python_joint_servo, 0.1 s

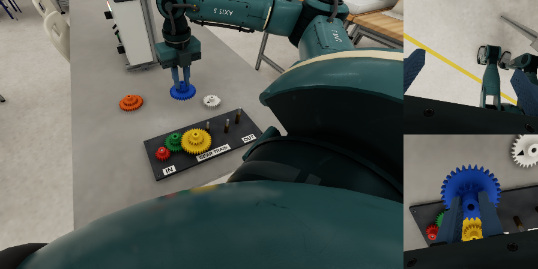R joints 88 69 -84 104 -90 95 -125, 438 -357 143, 0 0 -100, -34 -94 0, 21. L joints -12 126 31 103 127 -95 29, 376 347 339, 0 0 -100, 0 -100 0, 110. Torso joints 303. Base. Head -48 52. Camera 80 -56 474, 42 -46 -78, -74 -68 0
right.servo_j([1.541, 1.200, -1.461, 1.808, -1.565, 1.653, -2.185])
right.gripper.move(0.021)
left.servo_j([-0.214, 2.191, 0.535, 1.802, 2.222, -1.658, 0.498])
left.gripper.move(0.110)
torso.move(0.303)
base.move(0.000, 0.000, 0.000)
head.move(-0.829, 0.900)

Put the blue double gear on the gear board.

right.servo_j([1.530, 1.301, -1.444, 1.957, -1.543, 1.655, -2.145])
right.gripper.move(0.016)
left.servo_j([-0.213, 2.190, 0.535, 1.803, 2.221, -1.657, 0.499])
